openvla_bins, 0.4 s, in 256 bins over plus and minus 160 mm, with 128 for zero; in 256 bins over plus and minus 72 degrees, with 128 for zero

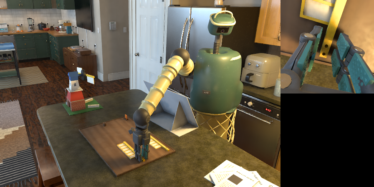R 7 335 1267, 0 93 36, 84 -20 51, 28. Base. Camera 797, 0 -93 -36

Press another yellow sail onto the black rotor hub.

128 128 128 128 128 128 0 128 128 128
